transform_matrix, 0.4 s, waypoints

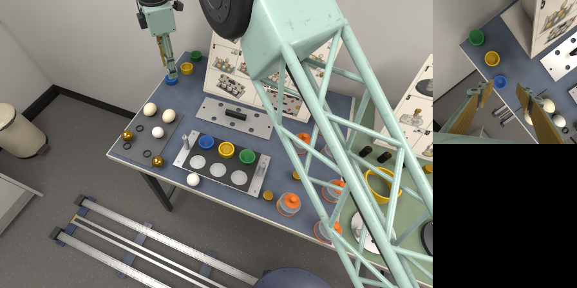R 844 -610 87, -2 1 -100, -71 70 2, 70. Base. Camera 404 -31 680, 20 -47 -86, -92 -39 0
matrix: -0.704 -0.710 -0.019 0.844 -0.710 0.704 0.012 -0.610 0.005 0.022 -1.000 0.087; gripper: 0.070
base: 0.000 0.000 0.000

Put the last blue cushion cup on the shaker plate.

matrix: -0.699 -0.715 0.000 0.857 -0.715 0.699 -0.004 -0.619 0.003 -0.003 -1.000 0.039
